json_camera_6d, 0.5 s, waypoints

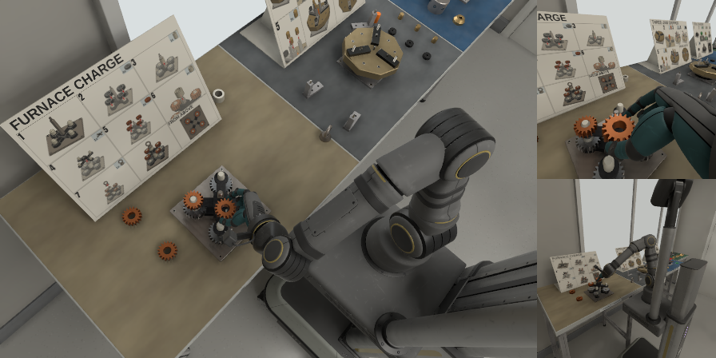R -87 63 796, -70 16 70, 22 -88 42, 26, tips 13 13 104, 13 64 105, 5 38 53. Base. Camera 912, 10 -40 -91
{"arm": {"position": [-0.087, 0.063, 0.796], "rotation": [-0.681, -0.449, -0.578, 0.223, -0.879, 0.421], "gripper": 0.026, "thumb": [0.013, 0.013, 0.104], "index": [0.013, 0.064, 0.105], "middle": [0.005, 0.038, 0.053]}, "base": [0.000, 0.000, 0.000]}

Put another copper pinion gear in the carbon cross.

{"arm": {"position": [-0.042, 0.037, 0.851], "rotation": [-0.644, -0.571, -0.509, 0.405, -0.819, 0.406], "gripper": 0.010, "thumb": [0.015, 0.032, 0.100], "index": [0.015, 0.044, 0.101], "middle": [0.005, 0.038, 0.053]}, "base": [0.000, 0.000, 0.000]}
